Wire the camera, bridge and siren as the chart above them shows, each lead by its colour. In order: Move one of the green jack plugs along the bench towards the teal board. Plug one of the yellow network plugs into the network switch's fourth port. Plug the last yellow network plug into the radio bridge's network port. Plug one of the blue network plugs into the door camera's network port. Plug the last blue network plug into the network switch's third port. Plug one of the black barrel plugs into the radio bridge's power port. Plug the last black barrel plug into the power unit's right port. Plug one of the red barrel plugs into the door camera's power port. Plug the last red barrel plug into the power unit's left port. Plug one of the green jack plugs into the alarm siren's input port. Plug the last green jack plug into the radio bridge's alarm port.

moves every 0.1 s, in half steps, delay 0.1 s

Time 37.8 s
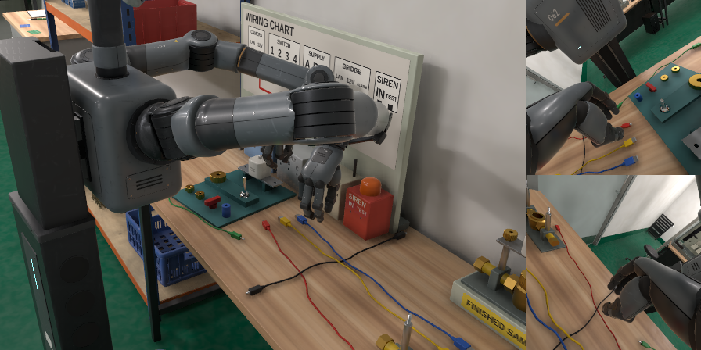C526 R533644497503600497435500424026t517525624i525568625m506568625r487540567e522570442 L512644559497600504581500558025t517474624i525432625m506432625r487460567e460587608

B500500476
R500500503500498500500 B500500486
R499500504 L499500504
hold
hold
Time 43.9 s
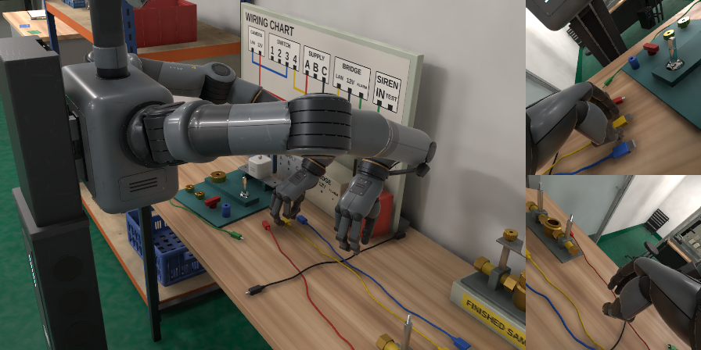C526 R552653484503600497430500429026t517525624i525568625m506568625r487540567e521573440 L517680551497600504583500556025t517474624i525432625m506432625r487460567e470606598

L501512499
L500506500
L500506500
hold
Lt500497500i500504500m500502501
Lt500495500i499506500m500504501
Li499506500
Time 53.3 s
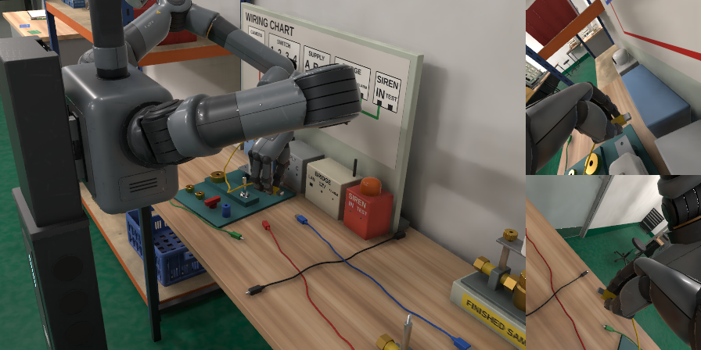C526 R507638516499600500431500428010t517533623i525559625m506560624r486543557e526566456 L497653624501600509559507419010t517468624i525441625m506440624r486457556e440565626

R499500499 L501516501t503481493
hold
hold
hold
L501508501497502500500
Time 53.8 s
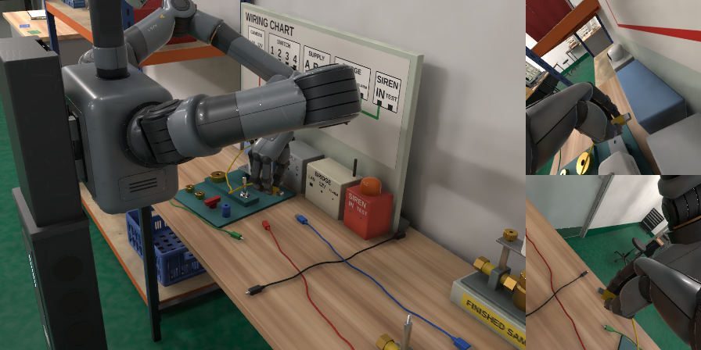C526 R506638516499600500431500428010t517533623i525559625m506560624r486543557e526566455 L498658624501600509559507419010t517468624i525442625m506440624r486457556e442567626

L501520501
L500534503499502499500
L499542504499502499500
L501540501
L503532500
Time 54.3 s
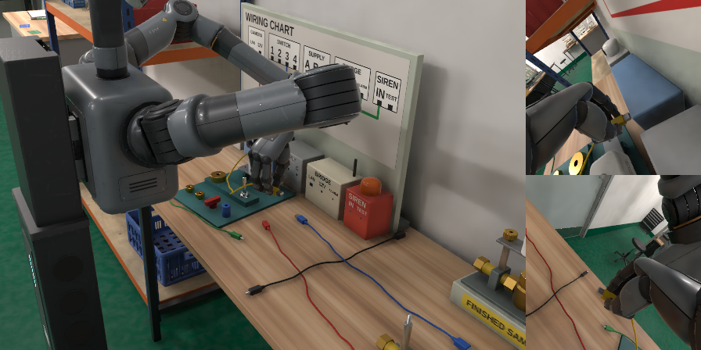C526 R506638516499600500431500428010t517533623i525559625m506560624r486543557e526566455 L498664625502600508557505418010t517468624i525442625m506440624r486457556e443571627

L507520501e510506496
L508510506e507500496
L511502506
L510502504
L508500506
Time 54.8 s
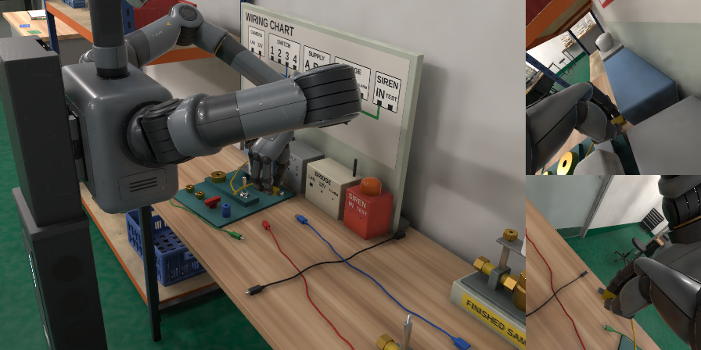C526 R506638516499600500431500428010t517533623i525559625m506560624r486543557e526566455 L500669626502600507557505418010t517468624i525442625m506440624r486457556e446573625

L508500506t504479493
Lt505477492i499514495m500509496
Lt505474490i499515494m500510495
Lt505473490i499516494m500511495
hold
L504500501t506469487i499518493m500513494
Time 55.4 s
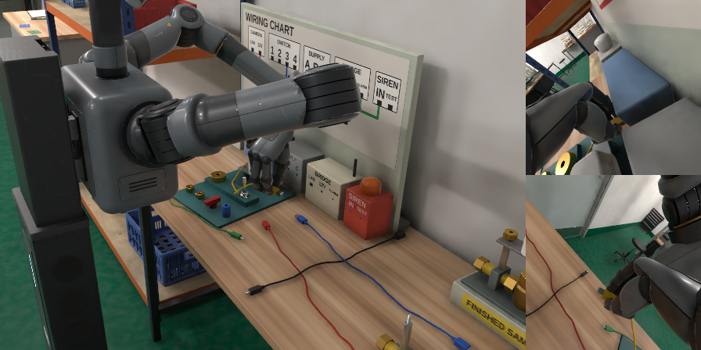C526 R506638516499600501431500428010t517533623i525559625m506560624r486543557e526566455 L501670626502600507557505418010t516467624i525442625m506440624r486457556e447574625

L510498504501500496500t508460479i498523489m500518490
L514498506504500490500t508459478i498524489
L517498509506500489500t508459478i498525488m500520490
L518498510507500490500
L517498509504500493500t509459478
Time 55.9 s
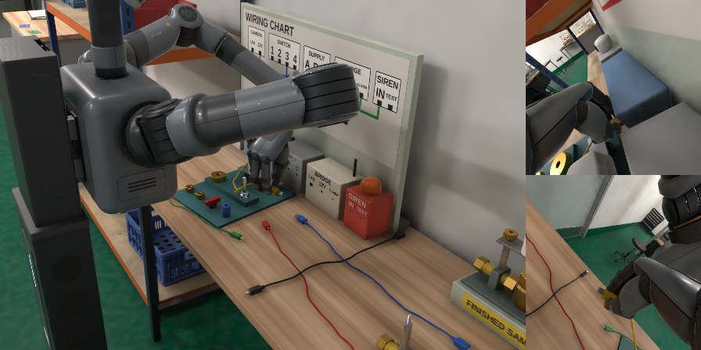C526 R506638516499600501431500428010t517533623i525559625m506560624r486543557e526566456 L503669627507599510558504419009t515466623i524442625m506440624r486457556e447574625

hold
hold
hold
L506498503
L499498501500500500500
L499498501
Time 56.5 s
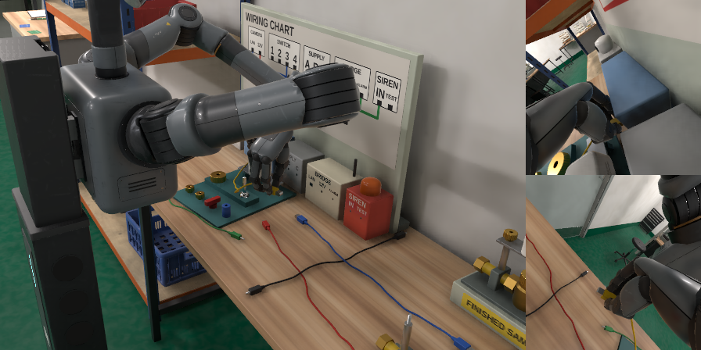C526 R506638516499600501431500428010t517533623i525559625m506560624r486543557e526566456 L503669627508599511558504419009t516467623i525442625m506440624r486457556e446573625

L497498500t507467485i498520492m500515493
L499498501t502488497i499507498m500505498
Lt499500500i500499500m500499500
Lt499501500m500499500
L499496501t500501500i500498500m500498500
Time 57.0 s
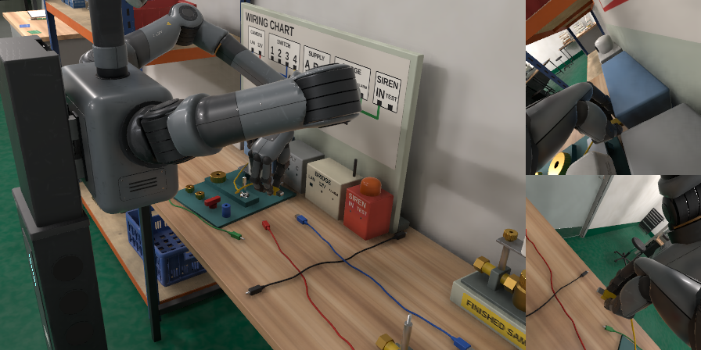C526 R506638516499600501431500428010t517533623i525559625m506560624r486543557e526566455 L503669627508599511558504419012t516469624i525440626m506439625r486457556e446573626

Rt503524491i499484494 L497488500t500501500i500498500m500498500
L496476499t500504499i501493499m500494499r500501502
L492454494t501506499i501492499m500494500r500501505
R499500501 L484434490499498501500t501504499i501494499m500496500r500501505
R500500506500496500500 L466430486497494503500t501501500i500498500r500501506
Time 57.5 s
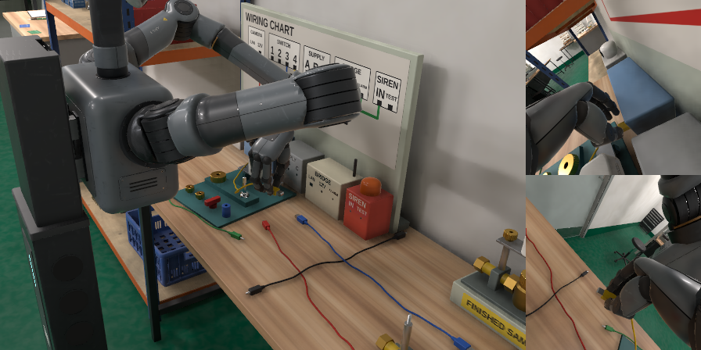C526 R507638516499600500431500428010t517533623i525559625m506560624r486543557e526566455 L501662626508599511558504419024t516474623i525433625m506433624r487459560e444570626

R501500516500490500500 L446434483494490506500r500501505
R503500528500482500500 L427444486491486506500r500501504
R506502540500476500500 L411452487490480507500
R510502550501470499500 L402460484489476508500r500500501e425478515
R511502554501466499500 L402468481490474507500r500500501
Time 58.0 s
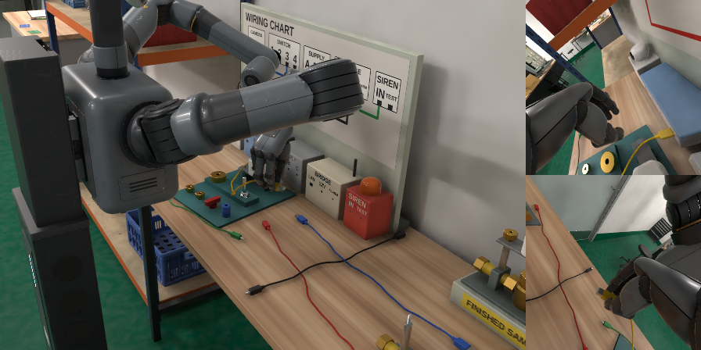C526 R508639523499600500443499418010t517533623i525559625m506560624r486543557e528566463 L482646622503600505568502427025t517474623i525432625m506433624r487460566e428561630

R510502555500466500500 L404478486493472504500
R508504554499466499500 L404486491494468503500
R510502555501464499500 L404492497497464503500
R514502557501464499500 L401496500500462503500
R511502557501464499500e487488564 L401500497500462503500
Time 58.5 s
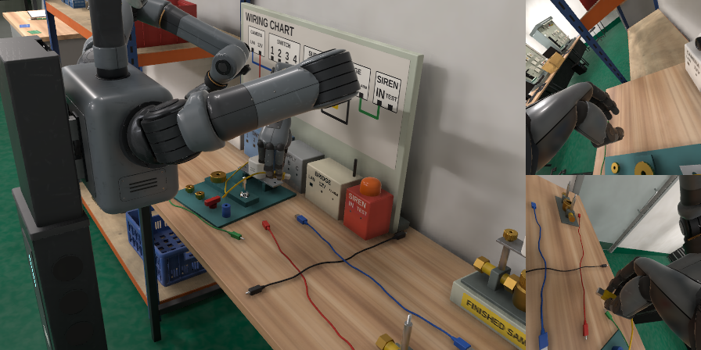C526 R511639539499600500473500404010t517533623i525559625m506560624r486543557e529567482 L456641620501600500586500449025t517474623i525432625m506433624r487460567e405560634

R508504557501464499500e479476564 L404502497500462503500
R510506555501464499500e477484562 L408502498499464501500
R510506555501464499500e474484556 L414502498499466501500
R511506557501464499500e472480554 L438500497501474501500
R513508555500466497500e473490552 L462500496501484501500
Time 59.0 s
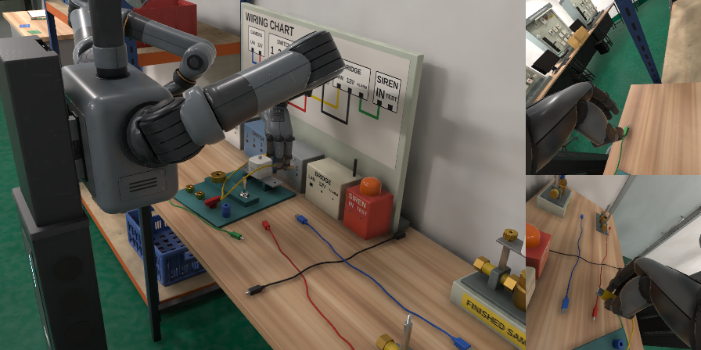C526 R514641554499600500507500400010t517533623i525559625m506560624r486543557e524563499 L431641619501600500598499480025t517474623i525432625m506433624r487460567e379568632

R520520557500466497500e477506551 L483500497500492503500
R527536555500466494500
R531548554500466492500
R531558548500470492500 L500500500
R525562540501476493500 L499500499
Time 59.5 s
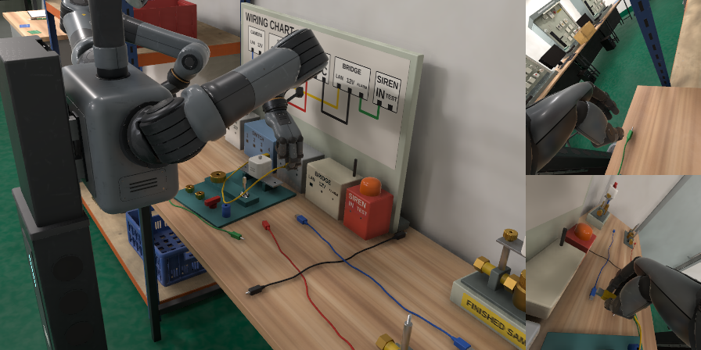C526 R520650570504600499538497407010t517533623i525559625m506560624r486543557e518566514 L428641619499600500599501485025t517474623i525432625m506433624r487460567e373570630

R520560528501482493500
R513554518
R510544510503496497500
R504532504
R501518501
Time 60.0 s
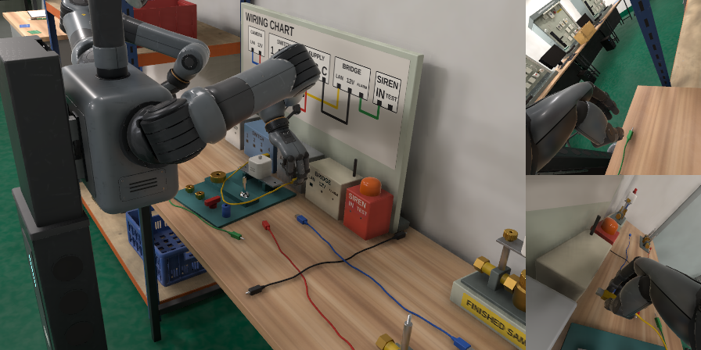C526 R525664576508600500548496412010t517533623i525559625m506560624r486543557e515575522 L428641619499600500599501485025t517474623i525432625m506433624r487460567e373570630

R500508500
hold
R500500500
hold
R500500500
R503506500499502501500
R507510504499504501500
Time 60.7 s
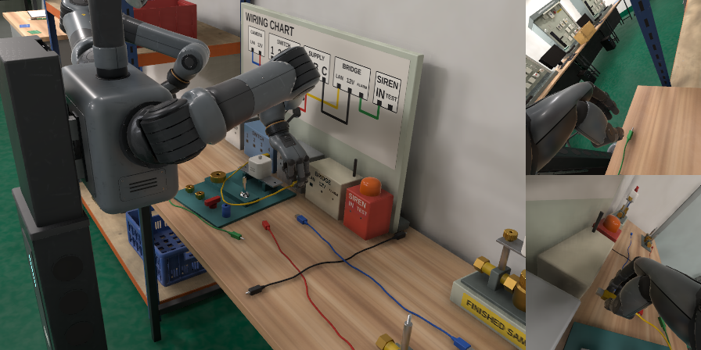C526 R525666576508600500548496412010t517533623i525559625m506560624r486543557e515576522 L428641619499600500599501485025t517474623i525432625m506433624r487460567e373570630

R510514507500506503500
R514516509500506503500t505524491i499484493m500490496
R513510507
R510502507
R510500504
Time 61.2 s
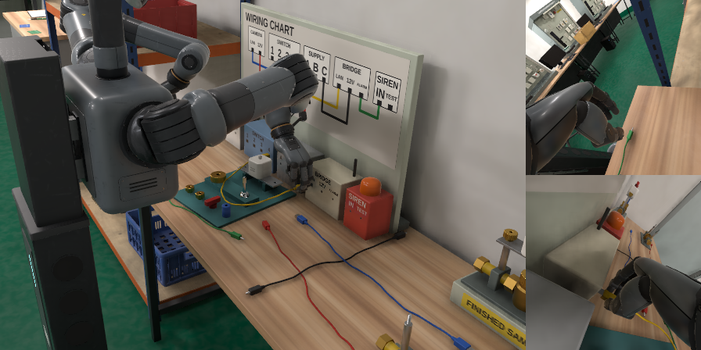C526 R527669578506600499544496410010t517533623i525559625m506560624r486543557e515581524 L428641619499600500599501485025t517474623i525432625m506433624r487460567e373570630

R510498504
R508498503
R507500504
R506500503500500500500
hold
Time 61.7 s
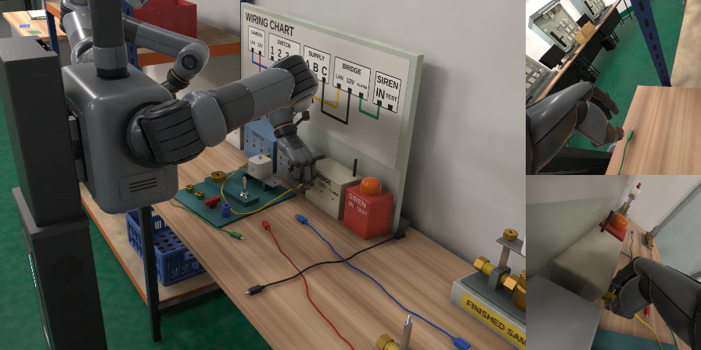C526 R529669579506600499545497411010t517533623i525559625m506560624r486543557e515582524 L428641619499600500599501485025t517474623i525432625m506433624r487460567e373570630

hold
R507500504504500496500t505535483i498479490m500485492
R513500507506500492500t506539480i498476489m500483491
R514498509506500489500t507540479i498475488m500482491
R517498511507500490500
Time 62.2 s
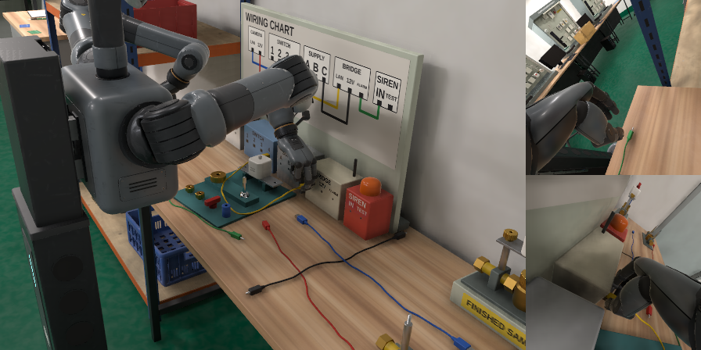C526 R530669579508600501545497411010t516533623i525558625m506560624r486543557e515581524 L428641619499600501599501485025t517474623i525432625m506433624r487460567e373570630

Rm500481491
R511498509503500497500
hold
hold
R501500501
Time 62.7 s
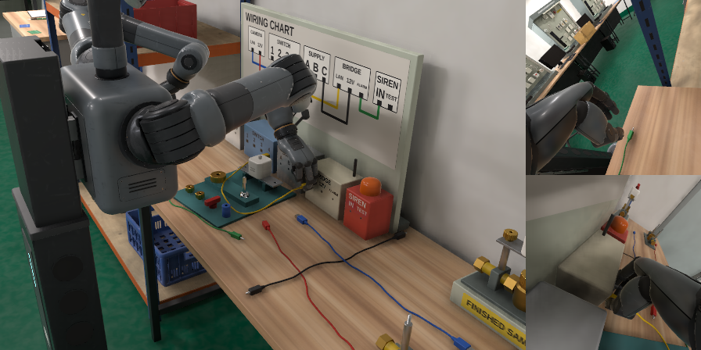C526 R531669580512599503544497410009t516533623i525559625m506560624r486543557e514581525 L428641619500600501599501485025t517474623i525432625m506433624r487460567e373570630

R497500497500500500500
R494500497
Rt506531486i498481492m500486493
Rt501511497i499493498m500495498
R499500499500502500500t499500500i500501500m500501500
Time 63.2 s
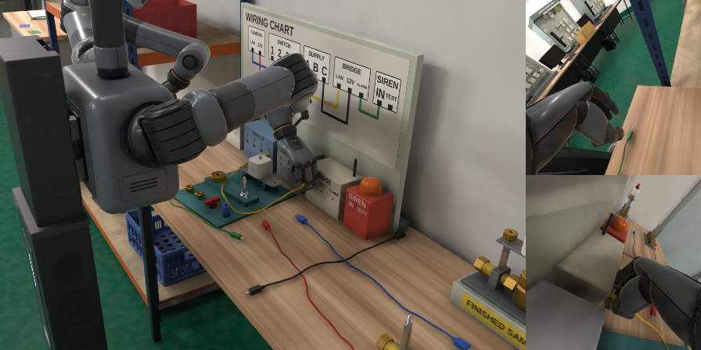C526 R531669580512599503545497411010t517533623i525559625m506560624r486543557e515581524 L428641619499600500599501485025t517474623i525432625m506433624r487460567e373570630

R499498499t499499500i500501500m500501500 L500500500
R496496499t500499500i500502500m500502500 L501500499
R499488499t500498500i500502500m500502500 L500500494500496500500
R499476499t500495499i501506499m500505499r500499501 L500500489500490500500
R496454496500498500500t500494499i501507499m500505500r500499505 L503502483500482500500
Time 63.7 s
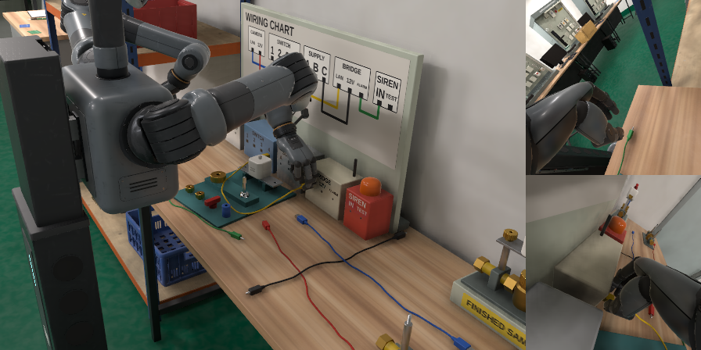C526 R531667579512599503544497410016t517530624i525562625m506563625r486543557e515580524 L428641618499600500599501487025t517474623i525432625m506433624r487460567e373570631

R490436490500496503500t500496500i500505500r500497507 L506502477500474500500
R477432483499490504500t500499500r500498507 L506500472500468500500
R463438474497482506500r500499505 L506498469499466499500
R451446465497474508500t500501500 L506500469499466499500
R442454459494468511500 L506502469500464500500
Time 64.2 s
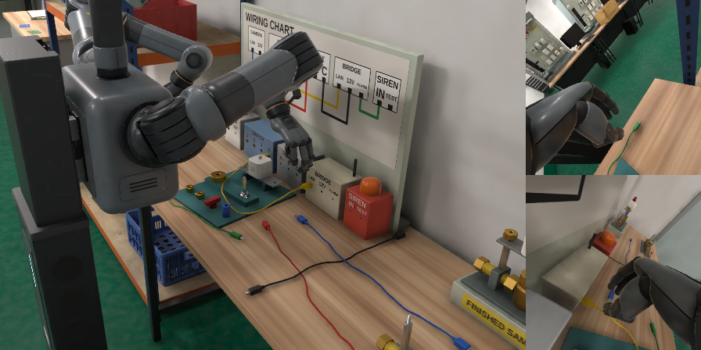C526 R524651575508600503553498415025t517526623i525568625m506567624r487540565e516568518 L429641611500600500599500514025t517474623i525432625m506433624r487460567e376569632

R448460459493466510500r500500501e502452462 L507504467500464500500
R459466465493464510500m500501500e499456465 L509504469500466500500
R476478476494464506500t500499500 L507502470499468499500
R492490486496464504500i500501500m500501500 L506502475499472499500
R503496494497462503500 L503502483500480500500
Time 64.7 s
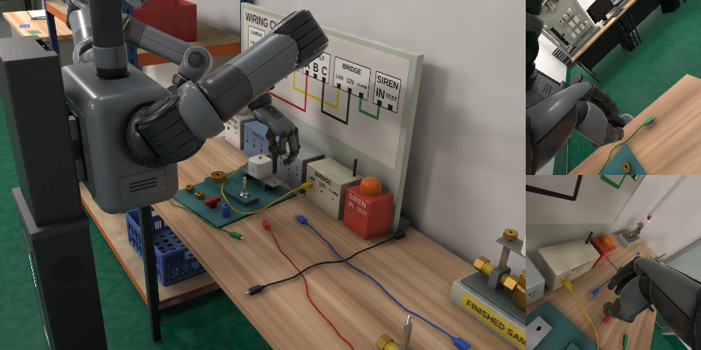C526 R513643566501600500578499438026t517526623i525568625m506568624r487540567e517556507 L431642603499600500589500545025t517474623i525432625m506433624r487460567e378569632

R508500500499462501500m500501500 L503500489500486500500
R513500501500464500500 L501500493
R511500500500464500500t500499500m500501500
R511502500500462500500
R511504500501462499500i500501500m500501500
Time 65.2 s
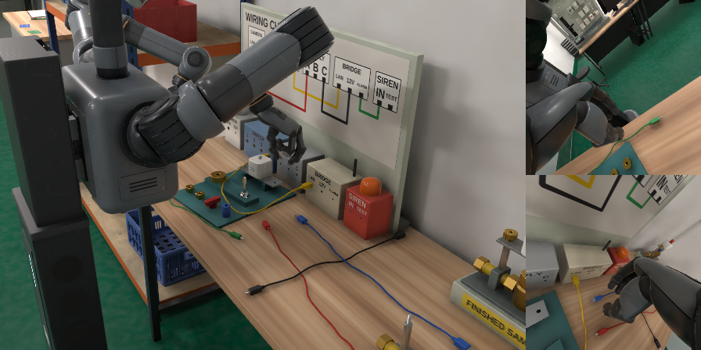C526 R515642566500600499595500469028t516525623i525569625m506569625r487540567e518553501 L431642600500600500585500552025t517474623i525432625m506433624r487460567e377570632

R513502499501464499500
R513502499500464500500t500499500
R511502500500462500500
R510502501500462500500t500499500i500501500m500501500
R510502501500464500500
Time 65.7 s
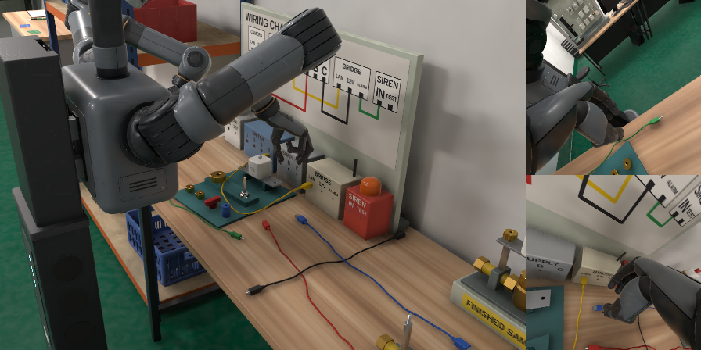C526 R518643565501600499600499505029t516524623i526570625m506570625r487540567e521552492 L431642600500600500585500552025t517474623i525432625m506433624r487460567e377570632

R511504500500464500500t500499500
R511502500501462501500
R513500499501462501500t500499500i500501500m500501500e504498459
R511502497500464500500
R510502499500464500500t500499500
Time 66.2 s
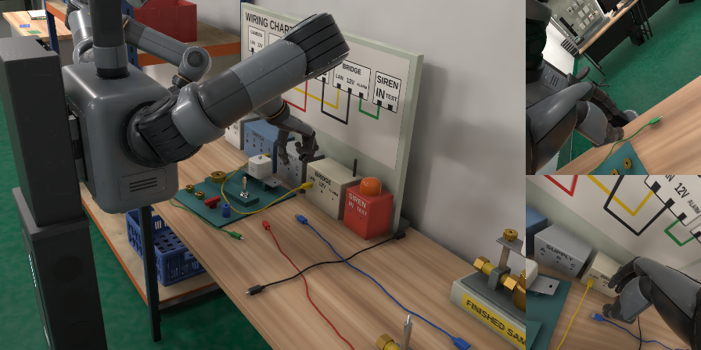C526 R521644565501600499592500540032t516523623i526571625m506571625r487540567e523553482 L431642600500600500585500552025t517474623i525432625m506433624r487460567e377570632

R510502499500464500500
R511502500500466500500
R508502500501476501500
R506500500501486501500
R503500500500492500500
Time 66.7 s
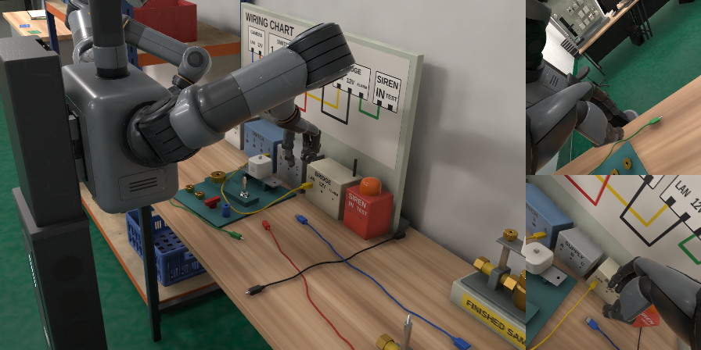C526 R524644565501600499577500564033t516522623i526571625m506572625r487540567e524555473 L431642600499600500585500552025t517474623i525432625m506433624r487460567e377570632

hold
hold
hold
B500500495
B500500480
B500500462
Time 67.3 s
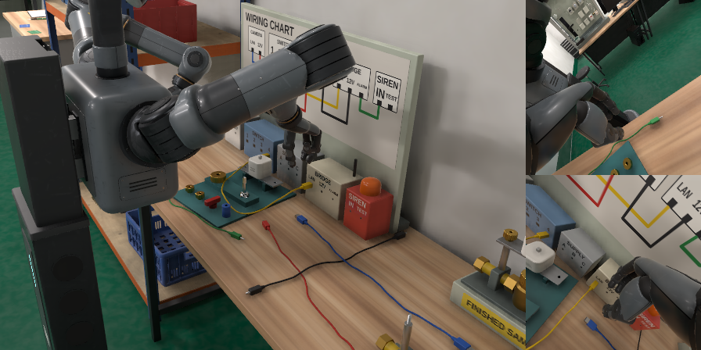C526 R524645565501600499576500566033t516522623i526571625m506572625r487540567e524555471 L431642600500600500585500552025t517474623i525432625m506433624r487460567e377570632

R501500496 B500500449
B500500448
B500500458
L500500500 B500500476
hold
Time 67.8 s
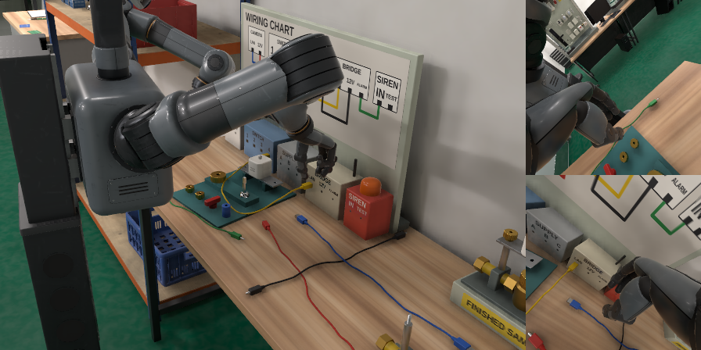C526 R532645545500600499585500552033t516522623i526571625m506572625r487540567e516555454 L446642596499600501593500537025t517474623i525432625m506433624r487460567e398570637

R497500506 L496500504
L497500503
hold
hold
hold
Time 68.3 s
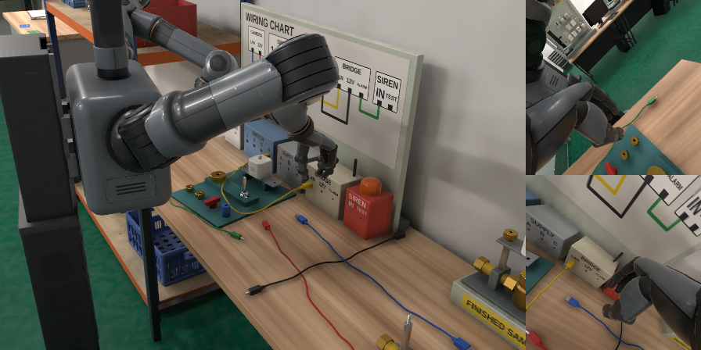C526 R532645545501600499586500551033t516522623i526571625m506572625r487540567e515555453 L447642596500600500593500536025t517474623i525432625m506433624r487460567e399570637

hold
hold
R500512500 L501500499
R500528497 L503500497
R501548496
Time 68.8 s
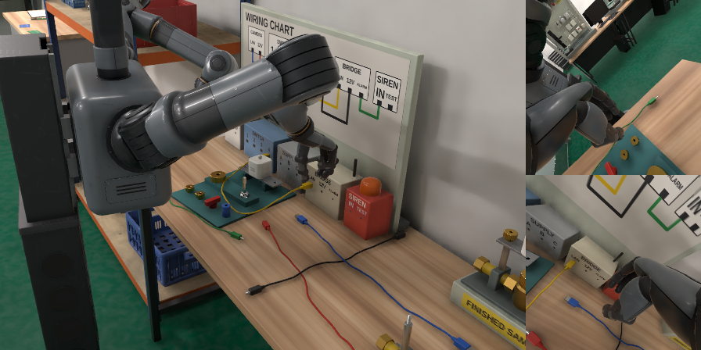C526 R532646545501600499586500551033t516522623i526571625m506572625r487540567e516555453 L447642596500600500593500537025t517474623i525432625m506433624r487460567e399569637

R500560494 L501498499
R497564497
R494562500 L500500500
R497556500
R501550499
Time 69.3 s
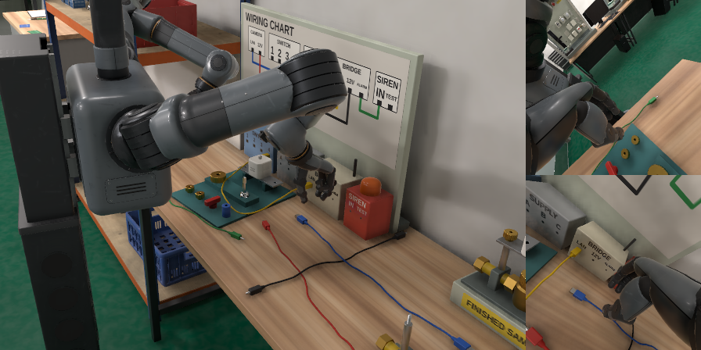C526 R532661544500600499586500551033t516522623i526571625m506572625r487540567e520562458 L447642596500600500593500536025t517474623i525432625m506433624r487460567e399569637

R501536499
R501524499
R501510499
hold
hold
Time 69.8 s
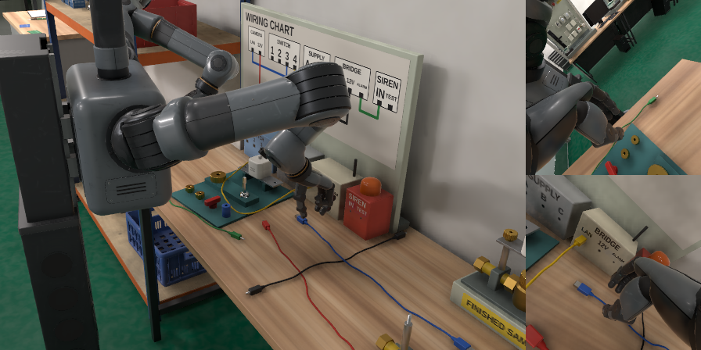C526 R532670543500600499586500551033t516522623i526571625m506572625r487540567e523567461 L447642596500600500593500536025t517474623i525432625m506433624r487460567e399569637

hold
R499516501e503504511
R497532503
R497542503
R497544500
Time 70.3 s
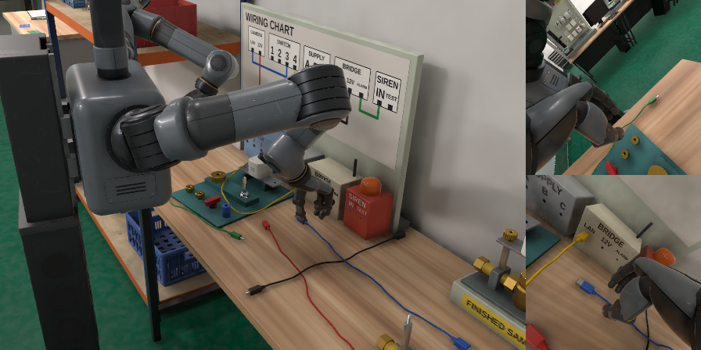C526 R532674544501600499586500551033t516522623i526571625m506572625r487540567e523569463 L447642596500600500593500536025t517474623i525432625m506433624r487460567e399569637

R500536497
R500522497503502500500i500499500
R496510496503504500500t501501501m500499500
R489504491500506500500t501502501i500496500m500497500
R482502484500510500500t501503499i500497499m500498499
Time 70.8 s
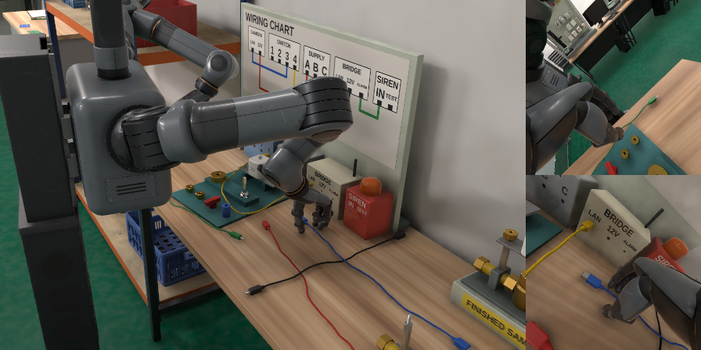C526 R531681543500600500587500550032t517523624i526571625m506571625r487540567e525575465 L447642596500600500593500536025t517474623i525432625m506433624r487460567e399569637

R476502479500514500500t501516496i499490498m500491498r500500498
R473502476499516499500t503530489i499483495m500485494r500500497
R475500477499516499500t504538483i498479493m500481492
R479498484500512500500i499483494m500485494r500500497
R484496490500508500500t498481507i501508503m500506505r500500503
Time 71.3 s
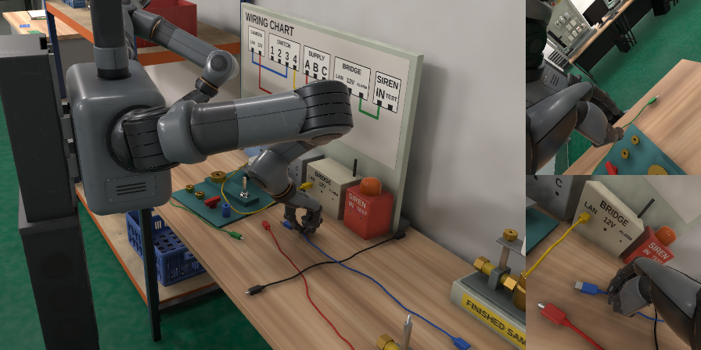C526 R524681538501600500593499538000t518548617i524557622m506556619r487540564e525576464 L447642596500600500593500536025t517474623i525432625m506433624r487460567e399569637

R492486494t499490505i500502502m500504504r500500502
R496474499499502501500t500501501i500496499m500499501r500501499
R500466500t499493502i500502500m500503501r500500501
R500466500i500504501
R501474493500504500500t499490503m500505502
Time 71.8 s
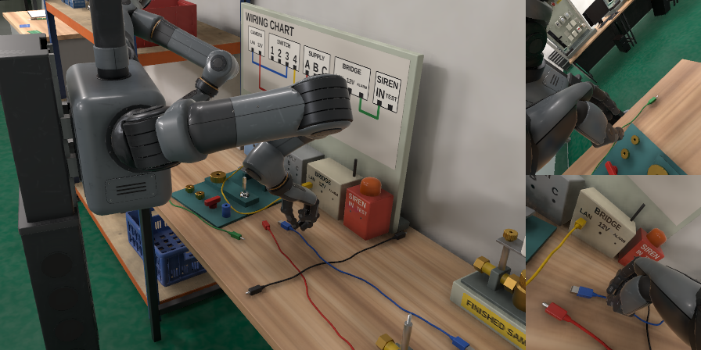C526 R523675537500600499594500535003t517539622i525559623m506559623r487540565e524573463 L447642596500600500593500536025t517474623i525432625m506433624r487460567e399569637

R504482482500510500500i500502501
R510476465500518500500
R513464451500526500500
R516456442500532500500e480470455
R517454441500536500500
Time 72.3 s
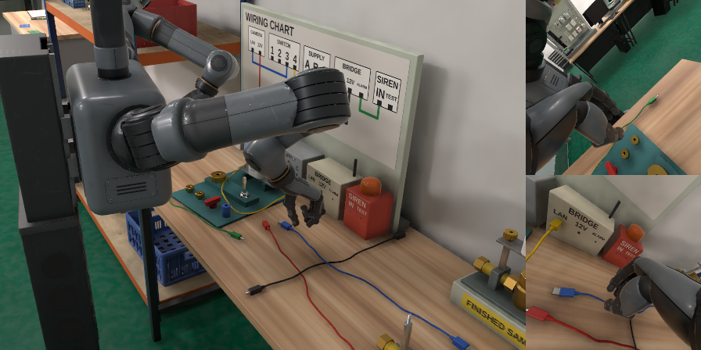C526 R525667528500600500598500519014t516532624i525562625m506562625r487540566e522568455 L447642596500600500593500536025t517474623i525432625m506433624r487460567e399569637

R520454441500536500500 L500500500
R523454438499536501500
R523452432499536501500
R521452431497536500500
R520458435497536500500
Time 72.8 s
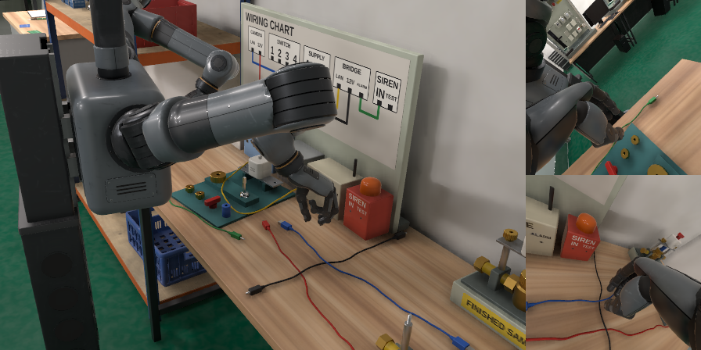C526 R531654511500600500599500485014t516532624i525562625m506562625r487540566e514562439 L447642596500600500593500536025t517474623i525432625m506433624r487460567e400569637

R521466445500536500500
R520478460500536500500
R518486473497536500500t500499500i500501500m500501500
R518496482497536500500
R517502489500536500500m500501500e513496524
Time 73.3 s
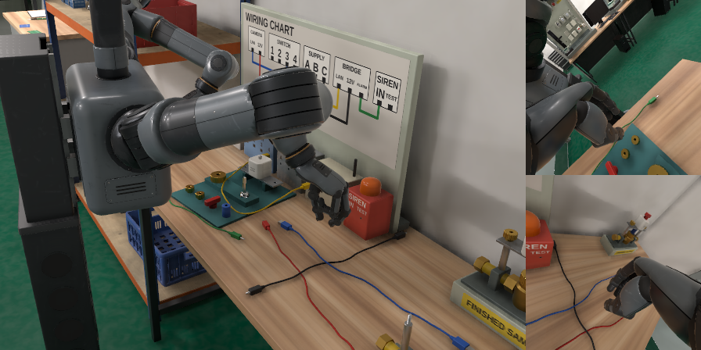C526 R536647500500600500588500453015t516531624i525563625m506562625r487540566e508561430 L447642596500600500593500536025t517474623i525432625m506433624r487460567e400569637

R514504492501536499500
R514504492501536499500t500499500m500501500
R516506490500536500500
R516506490500536500500t500499500i500501500m500501500 L501500499
R514506492500536500500 L511502494
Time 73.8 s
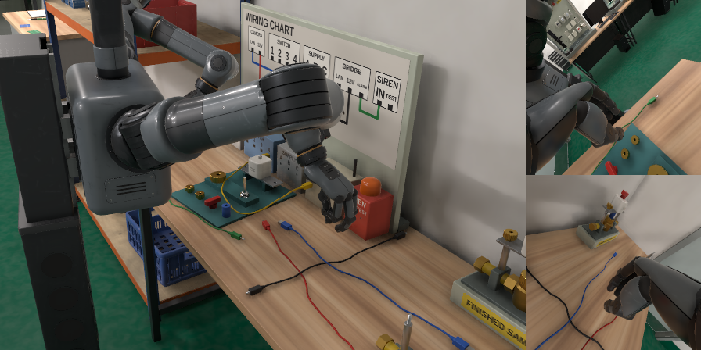C526 R540649497500600501567500426017t516530624i525563625m506564625r487540566e512561436 L447642596500600500593500536025t517474623i525432625m506433624r487460567e400569637

R514504492500534500500t500499500i500501500m500501500 L524504487
R516504490499534499500 L544506473
R517504489499536499500t501499500i500501500m500501500 L561508462501498501500
R517504489500536500500 L574512452501496501500
R516504490501536499500t500499500i500501500 L579512446500496500500
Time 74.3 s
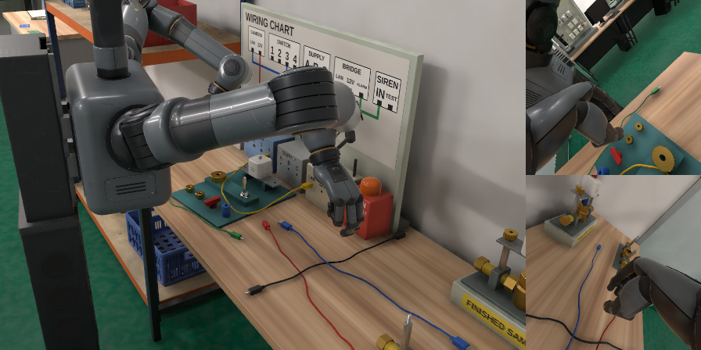C526 R545650495501600500538499408019t517529624i525565625m506565625r487540566e515563440 L458644589499600501593501537025t517474623i525432625m506433624r487460567e414566637

R516504490501536499500t500499500 L581512445501496499500e609490476
R516504490500534500500i500501500m500501500e507504513 L582514444501496499500e605494469
R516504490500534500500 L584514442e601504465
R517502492500536500500t500499500 L582512441499496499500e592506459
R517502492500536500500 L581514442
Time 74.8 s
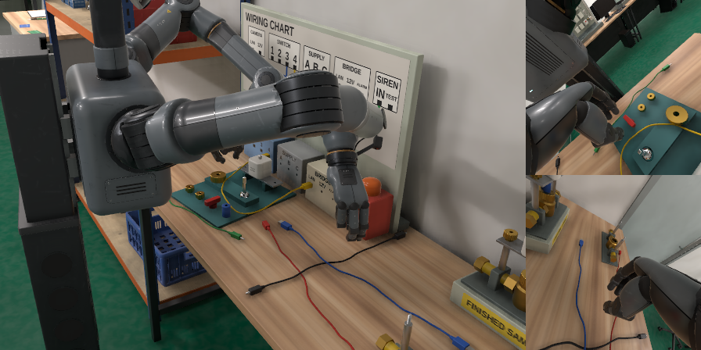C526 R549651492502600500505500400021t517528624i525566625m506566625r487540566e517566443 L480648573498600503592501540025t517474623i525432625m506433624r487460567e444564630

R516502490500536497500t500499500i500501500m500501500 L578514445501496499500
R514504489500536497500 L579514446501496499500
R513504490500534500500t500499500i500501500 L582516446501496499500
R514504492500534500500 L584518445501496499500
R516506490500536500500t500499500i500501500m500501500 L582518446501496499500
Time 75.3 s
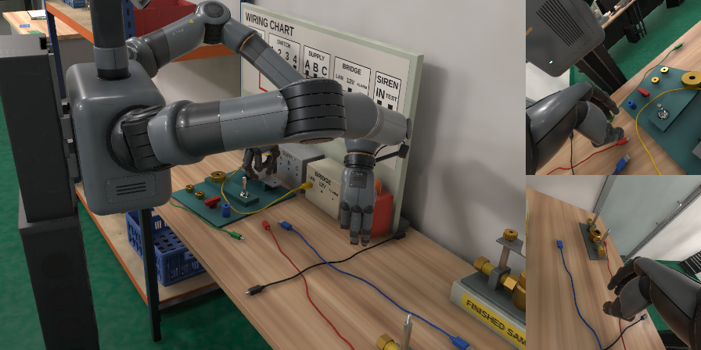C526 R554652489503600499472500404024t517527624i525567625m506567625r487540566e519569445 L502652558497600504590501543025t517474623i525432625m506433624r487460567e466569616

R516506490500536500500 L574522452
R513504490499534499500t500499500 L561528459
R511504492499532499500 L544538470500498497500
R510504493501530499500 L528548483
R507502496501522499500 L513554496e514528480
